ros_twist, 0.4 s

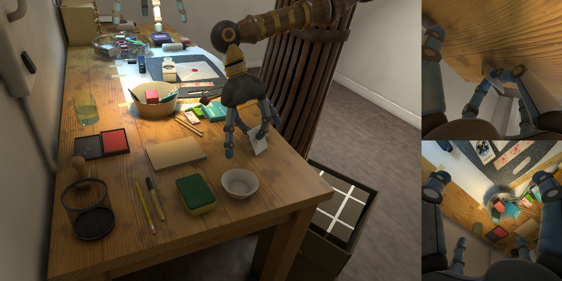R 583 73 277, 0 0 -100, 0 100 0, 195, tips 0 -110 179, 109 0 179, 0 109 179, -109 0 179. L 381 482 46, -22 46 -86, 36 -78 -50, 0, tips 0 10 175, 119 0 176, 0 -9 173, -115 0 177. Camera 754 1012 489, -32 -74 -60, -93 36 5

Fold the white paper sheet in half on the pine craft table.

right_twist: {linear: {x: 0.000, y: 0.000, z: 0.000}, angular: {x: 0.00, y: 0.00, z: 0.00}}
right_gripper: {position: 0.195}
right_thumb: {thumb_x: 0.000, thumb_y: 0.000, thumb_z: 0.000}
right_index: {index_x: 0.000, index_y: 0.000, index_z: 0.000}
right_middle: {middle_x: 0.000, middle_y: 0.000, middle_z: 0.000}
right_ring: {ring_x: 0.000, ring_y: 0.000, ring_z: 0.000}
left_twist: {linear: {x: 0.011, y: -0.024, z: -0.028}, angular: {x: 0.19, y: 0.07, z: -0.02}}
left_gripper: {position: 0.000}
left_thumb: {thumb_x: 0.000, thumb_y: 0.000, thumb_z: 0.000}
left_index: {index_x: 0.000, index_y: 0.000, index_z: 0.000}
left_middle: {middle_x: 0.000, middle_y: 0.000, middle_z: 0.000}
left_ring: {ring_x: 0.000, ring_y: 0.000, ring_z: 0.000}
